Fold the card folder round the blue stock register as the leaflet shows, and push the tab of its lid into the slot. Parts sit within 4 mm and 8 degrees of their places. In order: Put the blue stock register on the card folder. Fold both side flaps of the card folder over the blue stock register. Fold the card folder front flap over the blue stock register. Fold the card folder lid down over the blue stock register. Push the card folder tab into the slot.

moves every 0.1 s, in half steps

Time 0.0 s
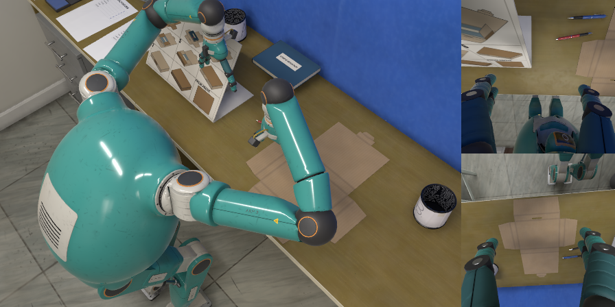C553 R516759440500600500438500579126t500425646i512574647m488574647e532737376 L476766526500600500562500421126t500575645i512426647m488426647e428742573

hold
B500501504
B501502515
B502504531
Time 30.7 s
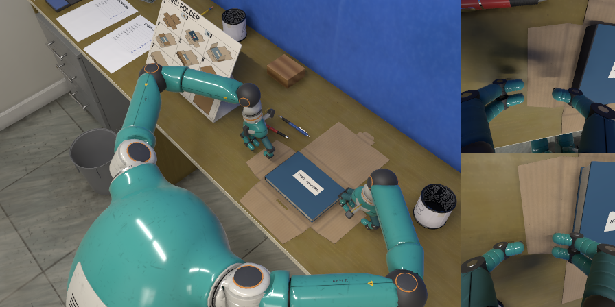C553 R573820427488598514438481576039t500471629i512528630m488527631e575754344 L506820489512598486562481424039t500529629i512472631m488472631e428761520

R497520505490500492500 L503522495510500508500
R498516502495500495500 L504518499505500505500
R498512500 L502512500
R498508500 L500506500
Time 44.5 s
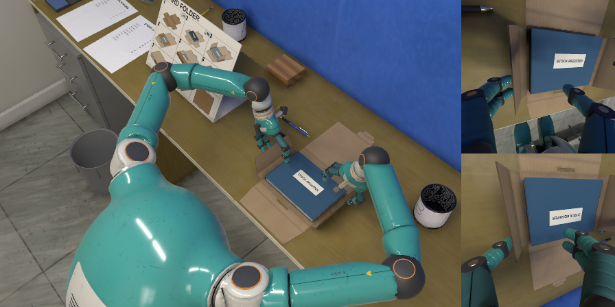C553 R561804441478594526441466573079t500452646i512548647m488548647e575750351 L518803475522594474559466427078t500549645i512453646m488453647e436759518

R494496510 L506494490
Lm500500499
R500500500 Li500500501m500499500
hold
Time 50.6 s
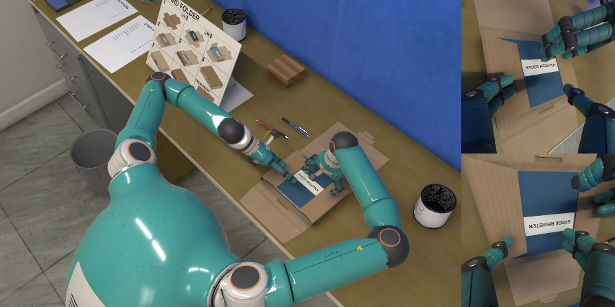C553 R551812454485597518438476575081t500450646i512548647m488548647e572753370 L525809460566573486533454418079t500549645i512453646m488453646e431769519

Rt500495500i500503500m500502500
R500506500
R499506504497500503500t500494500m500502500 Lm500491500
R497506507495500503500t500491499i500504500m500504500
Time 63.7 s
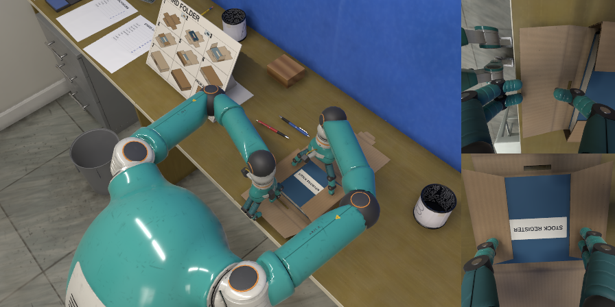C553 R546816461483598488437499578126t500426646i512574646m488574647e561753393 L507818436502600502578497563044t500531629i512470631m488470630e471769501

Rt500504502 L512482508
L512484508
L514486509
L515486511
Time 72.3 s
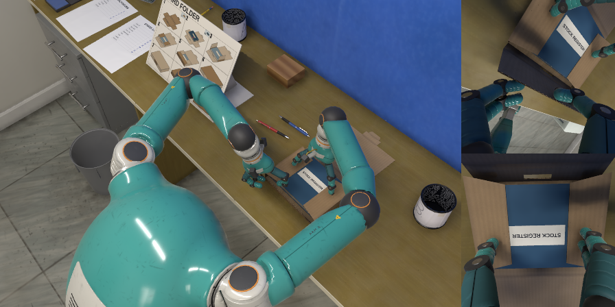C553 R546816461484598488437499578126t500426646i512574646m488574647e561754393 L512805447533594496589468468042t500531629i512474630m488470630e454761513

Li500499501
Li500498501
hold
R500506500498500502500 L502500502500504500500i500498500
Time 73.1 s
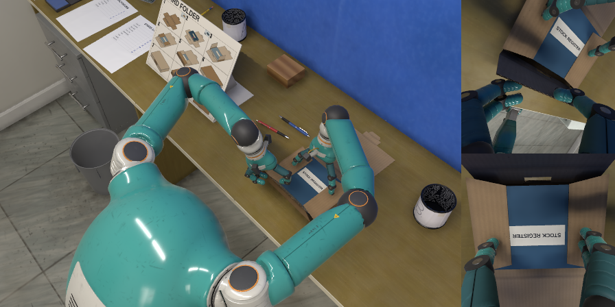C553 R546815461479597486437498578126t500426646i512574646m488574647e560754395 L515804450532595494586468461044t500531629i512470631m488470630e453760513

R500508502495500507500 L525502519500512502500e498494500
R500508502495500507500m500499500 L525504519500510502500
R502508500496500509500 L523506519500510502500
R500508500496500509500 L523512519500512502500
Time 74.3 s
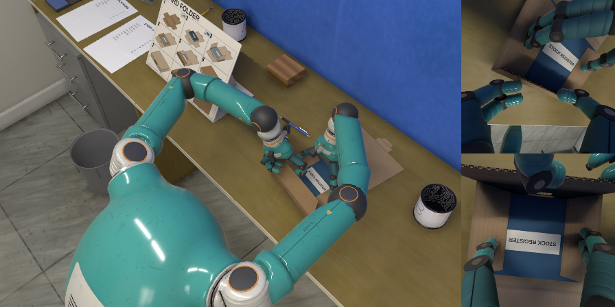C553 R547815461468592479438497578126t500424645i512574646m488575646e555757400 L526806458529595489582469452048t500536628i512470627m488471630e453761513

Rm500497502 L498550502i500500503
Rt500504502 L496542499505518505500
L498526498
Rm500496501 Lt500490497
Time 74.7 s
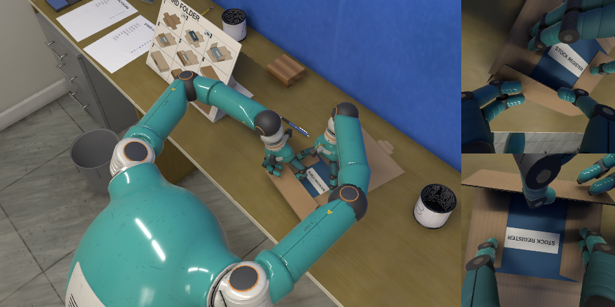C553 R547815461468592478438497578126t500425646i512574646m488575647e555757400 L526812459526596490582473450048t500537632i512470625m488473630e454764512

Lt500490496i500501505m500500499
Rt500503501 Lm500501499
hold
Rm500495502
R500506500 L500504500
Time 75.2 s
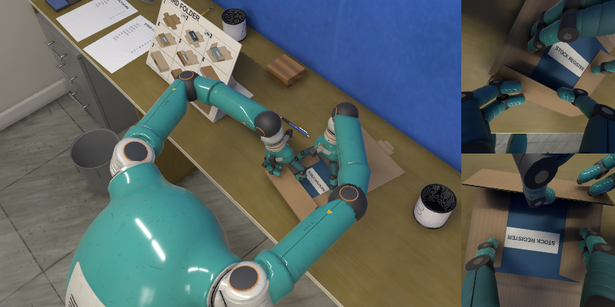C553 R547815461468592478438497578126t500425646i512574646m488575646e555757400 L526812460525596491581474448047t500536632i512470625m488474629e454763512

R500504500 L500500500
R500500502500500500500t500502500 L500494500
R502500502500502500500 L500492498496510499500
R506498501500504498500 L497492497496512499500
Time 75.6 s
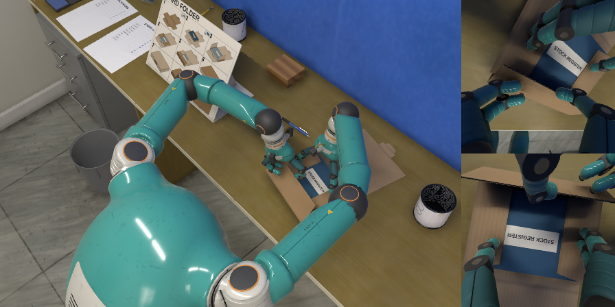C553 R547815462468592479439497579126t500427646i512574646m488572647e555757400 L526810460524597490580474446045t500534632i512469627m488474629e454762512

R511498502502506498500 L497492495495516497500
R513498503502508498500t500499500 L494492493495520497500t500493496i500503502
R513500503501510496500m500499500 L494496493495526497500i500503502
R515500505503510495500 L494500491498530498500
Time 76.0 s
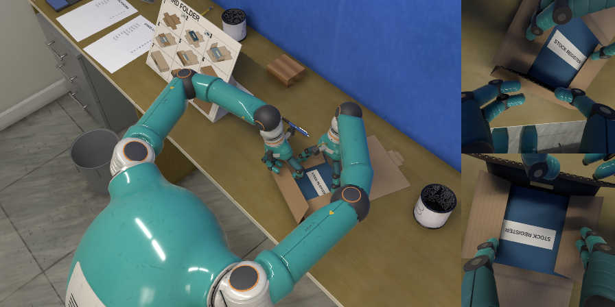C553 R550814462469593482444497583126t500426646i512574646m488570648e556756399 L525808459524596486571473436044t500533631i512469628m488474629e453762513

R515500505503510495500m500501499 L494502491496532499500
R515502503501512496500m500502499 L494502491496532499500
R513502503501512496500m500503499 L494502491496532499500
R513502503501510496500m500503500 L494504493496530499500
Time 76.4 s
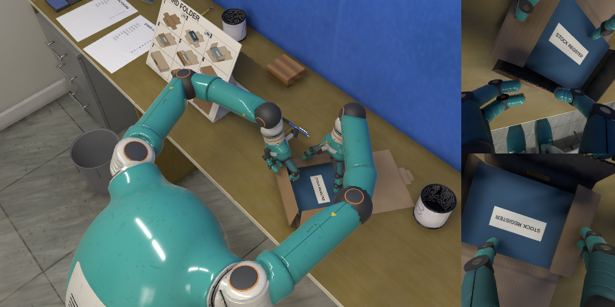C553 R553814463471595486451497587126t500426646i512574646m488573646e558756398 L523808458520596480557472423044t500532631i512468628m488474629e452762513

R511504504502508498500t500499500m500502500 L494504493496528499500
R509506502502506498500 L496506493498528498500
R506508501 L500506490498526498500
R504508499m500498501 L502508489497526497500i500508502
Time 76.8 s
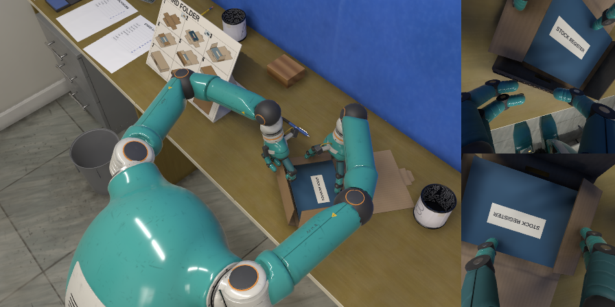C553 R554815464472595489454497589126t500425646i512574646m488576646e558756397 L522808458518596478553472420044t500530630i512465627m488474629e451762514

R504508499m500497502 L504508489t500497498i500507503m500499501
R504508499 Lt500498498m500498501
Ri500499501m500495502 Li500506503
R502506498 Lt500499498m500498500
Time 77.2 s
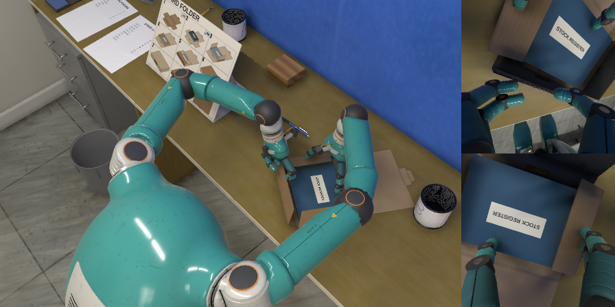C553 R554815464471595489454496589126t500425646i512574646m488577646e558757397 L522808458518596478553472420044t500531630i512466627m488472630e451762514

Rm500494502
Rm500493502 Lt500499499i500505503
hold
Rm500493502
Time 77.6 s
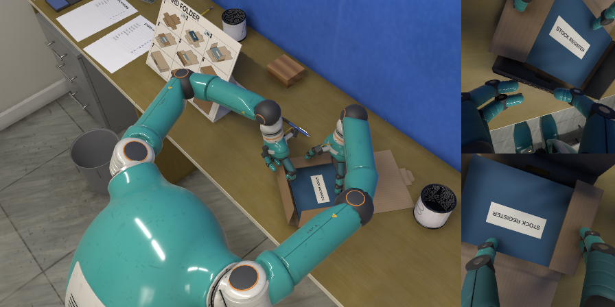C553 R554815464471595489454496589126t500425646i512574647m488575646e558757396 L522808458518596478553472420045t500531631i512466627m488471630e451762514

Lt500499499
hold
hold
L504506489499522496500
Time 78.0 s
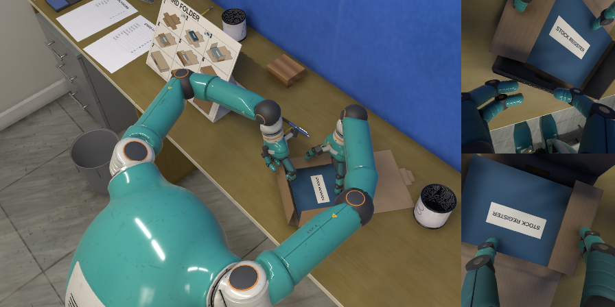C553 R554815464471595489454496589126t500425646i512573647m488575646e558757396 L522808458518596478553472420045t500531631i512466627m488471630e451762514

Rm500494503 L502506491499518496500
L503506493499512496500m500499500
L501504496500506498500
L499504496498500498500i500505503
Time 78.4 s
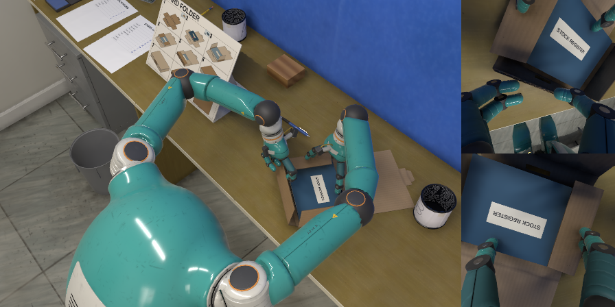C553 R554815464471595489454496589126t500425646i512573647m488575646e558757396 L522808458519596479554472421046t500531631i512467628m488471630e451762514

Rm500493503 L497502497498494498500t500496498i500506502m500502500e493494504
L496498499498490500500t500494497i500507500m500504499
L496494501498488500500t500494497i500506499
Rm500492502 L498488500500488500500t500497499i500503500m500503500
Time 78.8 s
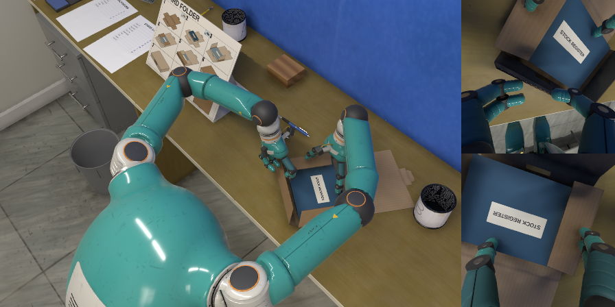C553 R554815464471595489454496588126t500425646i512573647m488575647e559757396 L521807458521596480562471427037t500527628i512472630m488474629e450761514

L498480500500490500500
L500474500t500502501m500498501
L500474502500502500500t500504501i500498501m500496501
R500500500500500500500 L500502500500500500500t500504501
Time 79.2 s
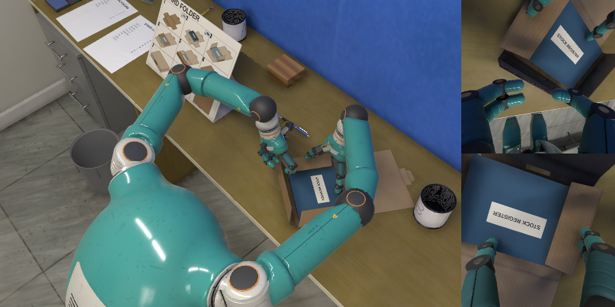C553 R554815464471595489454496588126t500425646i512573647m488573647e559757396 L521802459522596481564471428040t500529629i512472630m488472630e450758514

hold
Rm500495502 Li500498501
Rm500496502 Li500498501m500499500
hold
Rm500497501 Li500497501m500499500
L502498500t500501500i500496501m500498500
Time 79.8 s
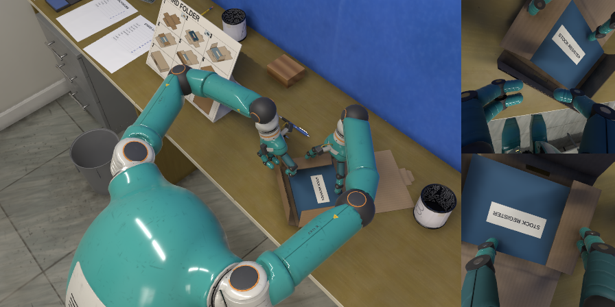C553 R554815464471595490453495588126t500425646i512573647m488572647e559757396 L521803459522596481564472429043t500531629i512471630m488471631e450759514

Rm500498501 L502490500m500499500
Rm500498501 L500482500500504500500t500505505i500490507m500494506
Rm500498501 L500480502500508500500i500497503m500498502
L498482502500512500500t500505506i500493509m500492509
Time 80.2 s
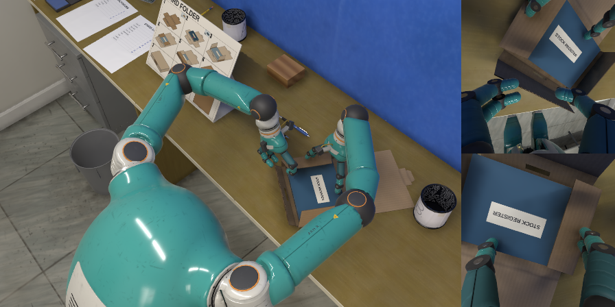C553 R554815464471595490454495588126t500425646i512573647m488573647e559757396 L521800459521596481562472427053t500535633i512463635m488466634e450757514

Rm500498501 L497484503500514500500t500506508i500496507m500494508
L494488501500514500500t500507509i500493511m500491511
L492494502500512500500t500510509i500493507m500492507
Rm500497501 L494498501t500507505i500494504m500493504
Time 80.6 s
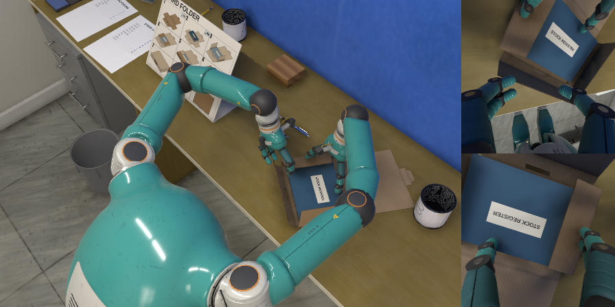C553 R554815464471595490454495588126t500425646i512573647m488574647e559757396 L520797459519596479554472421070t500543643i512456645m488456645e450756515

hold
hold
Lt500501500
hold
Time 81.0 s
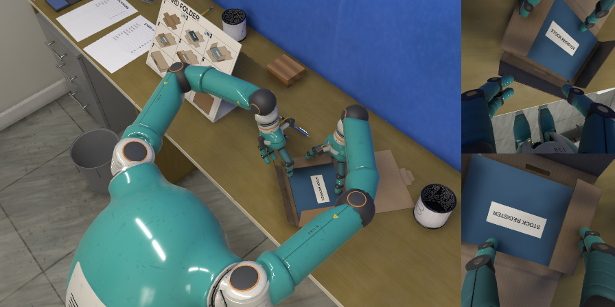C553 R554815464471595490454495588126t500425646i512573647m488574646e559757396 L519797459519596479554472421078t500548646i512453646m488452646e449756515

R501502496 Li500498501 B500500501
R504502491498502500500 B501500504
R505504485498504500500 B502500507
R508504480498504500500m500496501 Li500498500 B503500511
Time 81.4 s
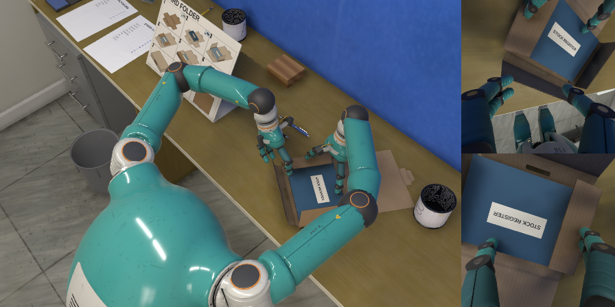C553 R554815463471595490454495589126t500425646i512573647m488575646e560757396 L519797460519596479555472422079t500548646i512452647m488452646e448756515

R510502473500506498500 B504499514
R511502467500506498500 B505499516
R512502462498508500500 B506499518
R513502460498508500500 Li500501500 B506500520
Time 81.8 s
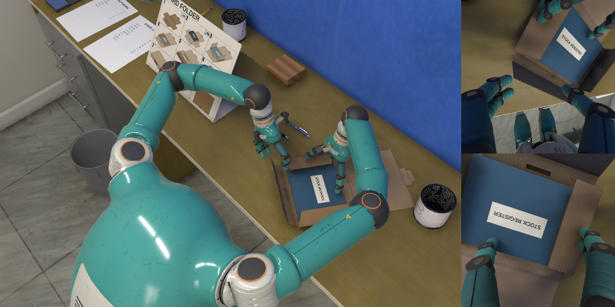C553 R554815463471595490454495589126t500425646i512573647m488574646e567757395 L516797466520596480559472425079t500548646i512451647m488452646e443756516

R515502458498508500500 B506500521
R517502457498510500500m500497502 B506499522
R514502456498510500500e523492456 B507499522
R515502458498508500500 B507499522
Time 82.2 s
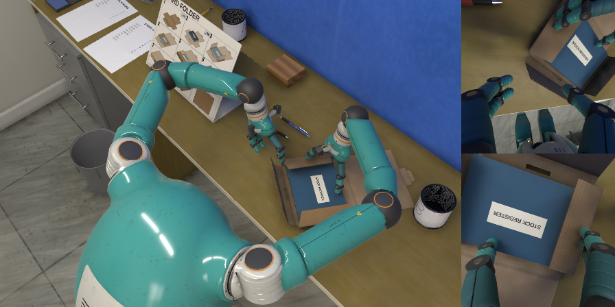C553 R555815463471595490454495588126t500425646i512573647m488575646e574756395 L513797472522596481564472429079t500548646i512452647m488452646e436756518

R513502460498508500500 B506500520
R512502462498508498500m500495502 B505500519
R511502467498508498500 B504500517
R510504473498506500500 B504499514
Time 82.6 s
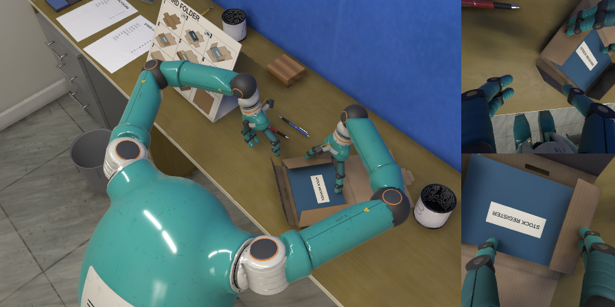C553 R554815464471595490454495589126t500425646i512573647m488574647e579755395 L509797478523596482568472432079t500548646i512452647m488452646e430756519

R507504478498504500500 B504499511
R507502484 B503500508
R504502491 B501500505
hold
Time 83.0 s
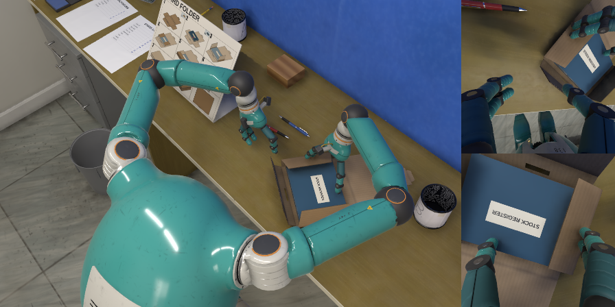C553 R554815464471595490453495588126t500425646i512573647m488574647e581755396 L508797480523596483569472434079t500548646i512452647m488452646e427756519

hold
hold
hold
R500500500500500500500m500496501 L506500499500504498500
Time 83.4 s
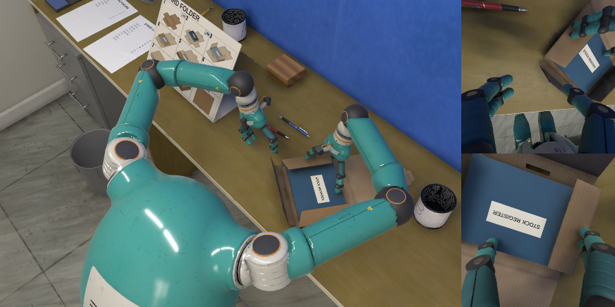C553 R554815464471595490453495588126t500425646i512573647m488574647e581755396 L508797479523596483569472433079t500548646i512452647m488452646e427756519

L512500497499510496500
Rm500496501 L521500493501518494500
L531500491500524492500
Rm500497501 L534500488500526490500
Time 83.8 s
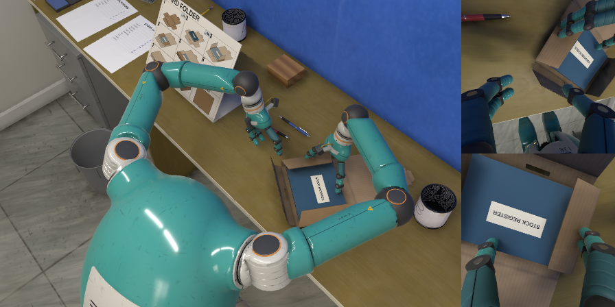C553 R554815464471595490453495588126t500425646i512573647m488573647e581755396 L513797478525595479557468424079t500548646i512452647m488452646e431758519

L535502484499528488500
L533502484499528488500
Rm500498501 L533500484500528490500
L533500482500528490500
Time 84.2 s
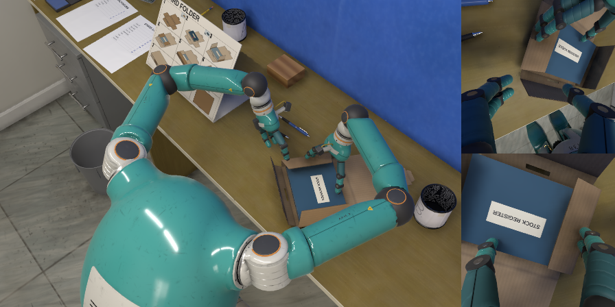C553 R554815464471595490453495588126t500425646i512573647m488573647e581755396 L521797474528592473537464414079t500548646i512452647m488452646e436761517

L533502482499528488500
L533508482497528488500
L532516480497526488500
L530524481495526489500
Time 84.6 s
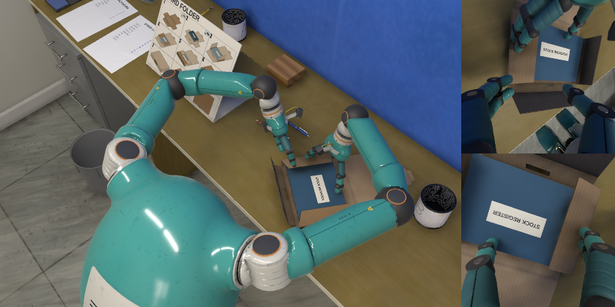C553 R554815464471595490453495588126t500425646i512573647m488574647e581755396 L528799470529589466515460409079t500548646i512452647m488452646e442764515

Rm500498501 L529530481495526489500
L521524485496520493500
L514516491499512494500
L507514494
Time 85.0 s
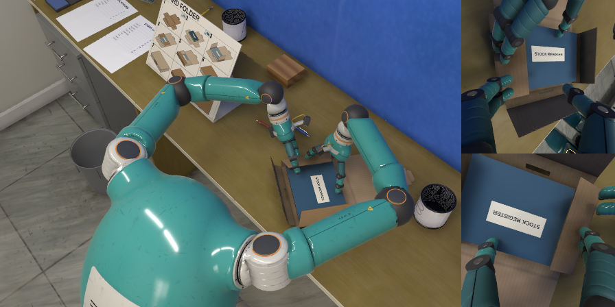C553 R554815464471595490453495588126t500425646i512573647m488574647e581755396 L532804467529587460501458409079t500548646i512452647m488452646e446769513

L503512495
Rm500497501 L501512494
L501512494
L502512491
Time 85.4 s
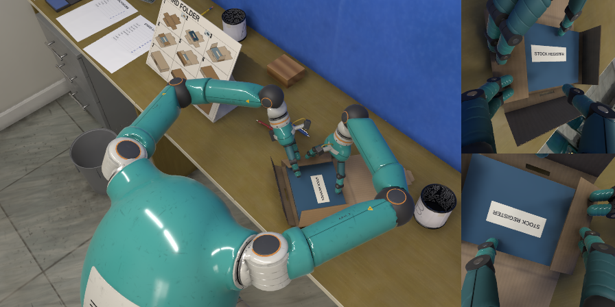C553 R554815464471595490453495588126t500425646i512573647m488574647e581755396 L532807466529587460501458409079t500548646i512452647m488452646e446771513

L502510491
L502510491
R500500500 L502508489
R503492495498506498500 L502508489
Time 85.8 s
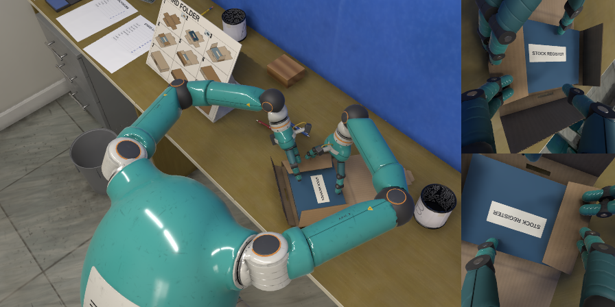C553 R554815464471595490454495588126t500425646i512573647m488572647e581755396 L533808463529587460501458409079t500548646i512452647m488452646e447772512

R508482488497512497500 L502508489m500500501
R514468478497518497500m500501500
R514454470499522496500m500502500
R512442464505522497500 Lm500501500
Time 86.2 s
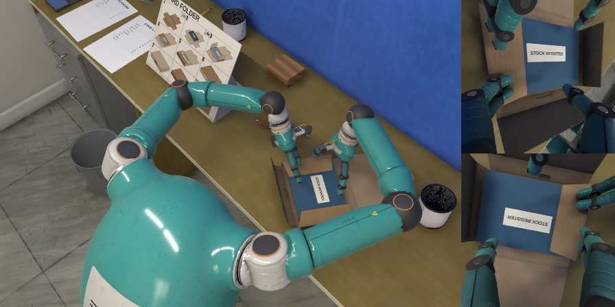C553 R557807458473596493467497594126t500425646i512573647m488573647e583751390 L533809462529587460501458409079t500548646i512452647m488452647e447772512

R507436459512522499500m500501500
R503444452514522499500
R500460447514520499500
R500480438518520500500
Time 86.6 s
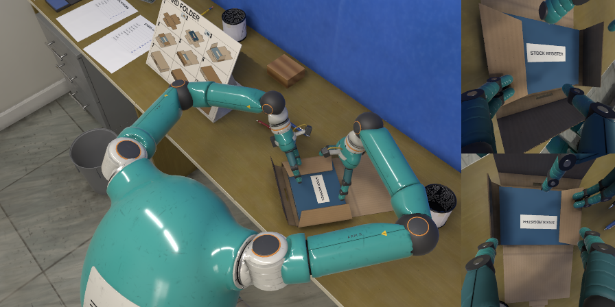C553 R558796448474596509482486597126t500425646i512573647m488574647e586745372 L533809462529587460501458409078t500548646i512452647m488453647e447772512

R503498434520520499500 Lm500499500
R501516451516516498500
R499528476512512499500
R498534498e498500482 L500502500
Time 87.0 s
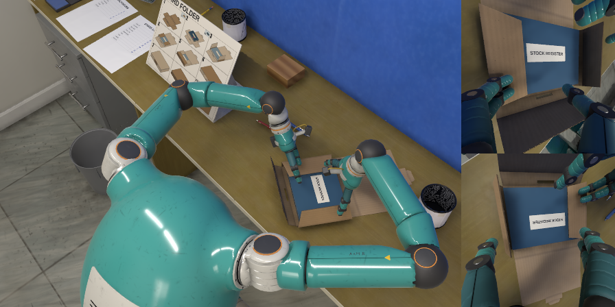C553 R558800440477595523493475597126t500425646i512573647m488574647e585743353 L533809462529587460501458409079t500548646i512452647m488453647e447772512

R498534511
R499520513
R500508508500500500500
R498502511 Lm500498500
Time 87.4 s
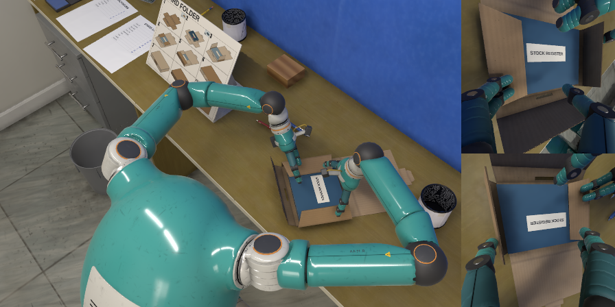C553 R558804442477595523493475597126t500425646i512573647m488574647e586744355 L533809462529587460501458409079t500548646i512452647m488453647e447772512

R497502515
R496504519
R499504521
R499506521
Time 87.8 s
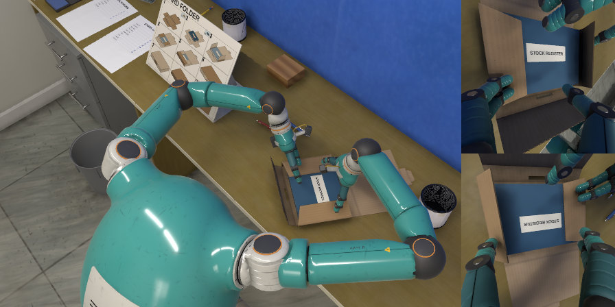C553 R557805445477595523493475597126t500424646i512573647m488574647e586745359 L533809462529587460501458409079t500548646i512452647m488453647e447772512

R498508519
R498510519 Lm500498500
R498510517t500501500
R497514515
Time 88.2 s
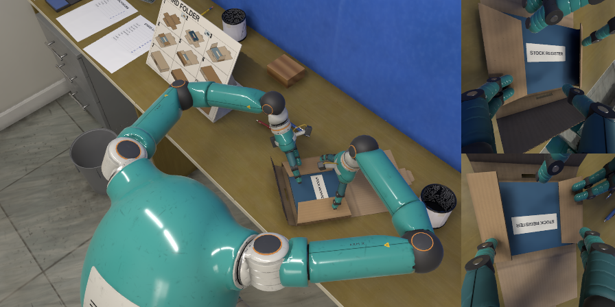C553 R557807450477595523493475597126t500424645i512573647m488574647e587747363 L533809462529587460501458409079t500548646i512452647m488453647e447772512

R497516513
R498516511
R500516508498500500500m500500499
R501516506494498499500t500501500
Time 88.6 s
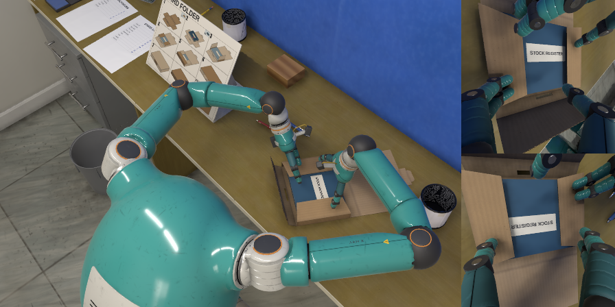C553 R556810452477595521493477597126t500425645i512573647m488573647e587749366 L533809462529587460501458409079t500548646i512452647m488453647e447772512

R503512503494498499500
R502508502496500499500t500501500
R500504502
R500502502
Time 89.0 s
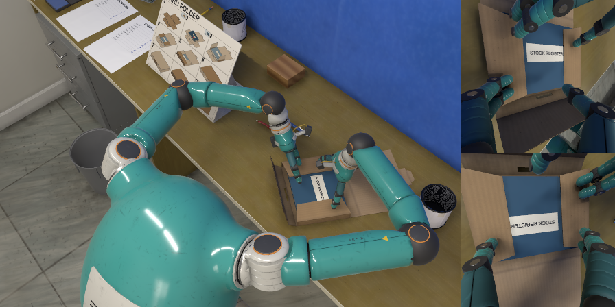C553 R557812452477596518492480598126t500425645i512573647m488574646e587750369 L533809462529587460501458409079t500548646i512452647m488453647e447772512

R500502502500498500500 Lm500498500
Rt500501501
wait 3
R502504500
Lm500497500
R500506500
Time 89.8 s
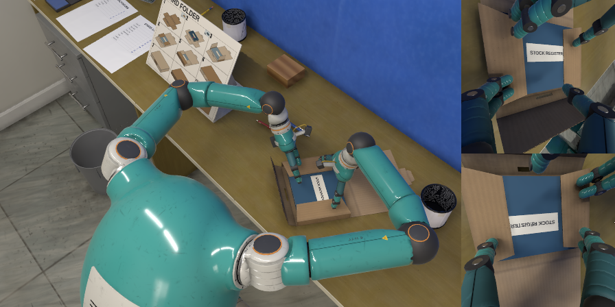C553 R557812452477596517492480598126t500425646i512573647m488574646e587750370 L533809462529587460501458409079t500548646i512452647m488452647e447772512

R500506502
R498506502
R499506504
Lm500498500
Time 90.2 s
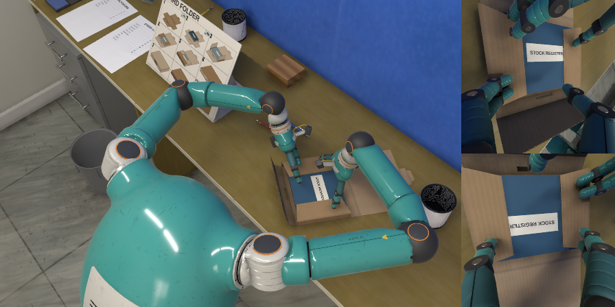C553 R557812453477596517491481598126t500424645i512573647m488574646e587750371 L533809462529587460501458409079t500548646i512452647m488452647e447772512

R499504504
R499504506t500503501
R499504506
Rt500505502
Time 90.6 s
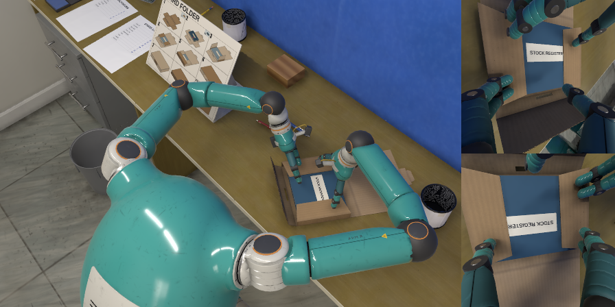C553 R556812454477596516491481598126t500422644i512573647m488574646e587751371 L533809462529587460501458409079t500548646i512452647m488452647e447772512

Rt500506502
Rt500507503
Rt500507503
Rt500507503
Rt500507503 Lm500499500
R499504504502500500500t500507503
R499504506500500500500t500507503
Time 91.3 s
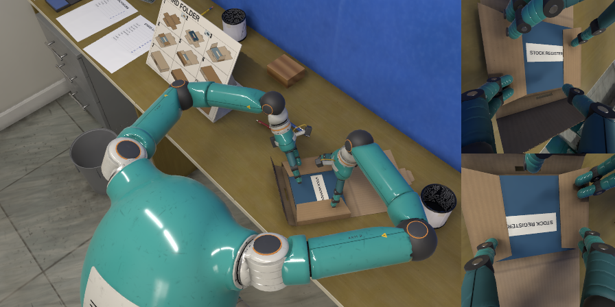C553 R556812454478596516491482598126t500425646i512573647m488574646e587751372 L533809462529587460501458409079t500548646i512452647m488452647e447772512

R497506507498500500500
R497508507498498500500
R497508507496498501500
R497508507496498499500
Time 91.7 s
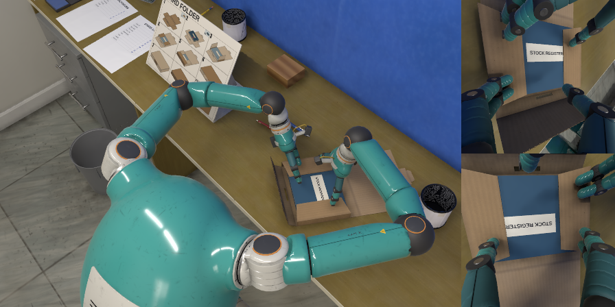C553 R556813455477597511490486599126t500426646i512573647m488574646e586751375 L533809462529587460501458409079t500548646i512452647m488452647e447772512

R499508506496498499500t500504501
R499506506496500499500
R499506506498500500500t500503500
R499506506500498500500
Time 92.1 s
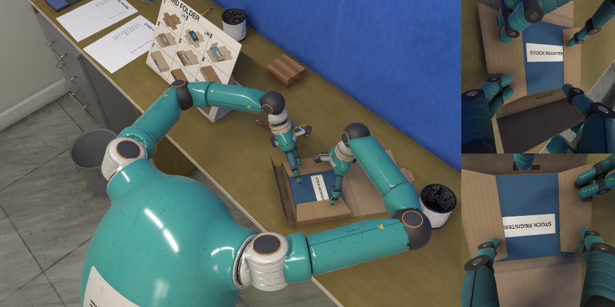C553 R556814456478597508490490599126t500427646i512573647m488574646e586752379 L533809462529587460501458409079t500548646i512452647m488452647e447772512

Rt500502500
Rt500502501
hold
Rt500502501
R500502500t500501501
R500500498
R501496496 Lm500499500
